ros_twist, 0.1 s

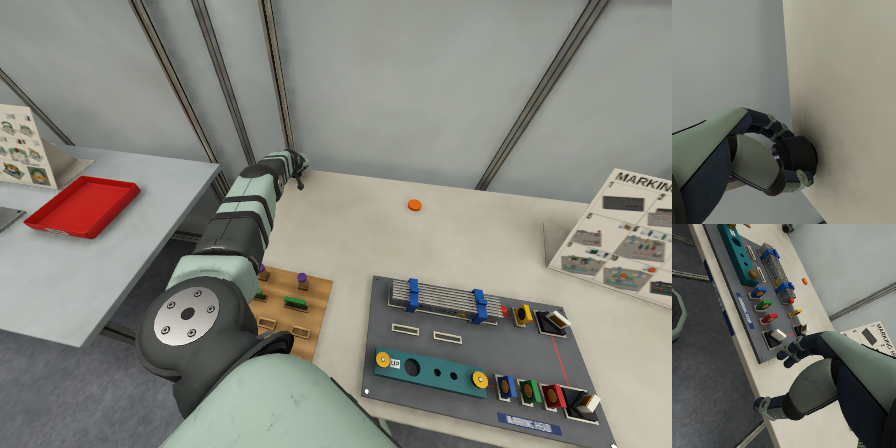R 322 -484 183, 0 0 -100, 57 82 0, 51, tips 12 8 104, 20 71 105, 5 71 105, -8 34 56. L 596 661 26, 1 57 -82, -100 0 -1, 40, tips 13 -10 104, 20 -62 105, 5 -64 105, -8 -34 52. Base. Head 40 52. Camera 112 49 654, 47 40 -79, 64 -76 0

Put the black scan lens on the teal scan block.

right_twist: {linear: {x: 0.000, y: 0.000, z: 0.000}, angular: {x: 0.00, y: 0.00, z: 0.00}}
right_gripper: {position: 0.051}
right_thumb: {thumb_x: 0.000, thumb_y: 0.000, thumb_z: 0.000}
right_index: {index_x: 0.000, index_y: 0.000, index_z: 0.000}
right_middle: {middle_x: 0.000, middle_y: 0.000, middle_z: 0.000}
right_ring: {ring_x: 0.000, ring_y: 0.000, ring_z: 0.000}
left_twist: {linear: {x: -0.006, y: 0.004, z: 0.000}, angular: {x: 0.00, y: 0.00, z: 0.00}}
left_gripper: {position: 0.026}
left_thumb: {thumb_x: 0.000, thumb_y: 0.000, thumb_z: 0.000}
left_index: {index_x: 0.000, index_y: 0.000, index_z: 0.000}
left_middle: {middle_x: 0.000, middle_y: 0.000, middle_z: 0.000}
left_ring: {ring_x: 0.000, ring_y: 0.000, ring_z: 0.000}
cmd_vel: {linear: {x: 0.000, y: 0.000}, angular: {z: 0.00}}
head: {pan: 0.00, tilt: 0.00}
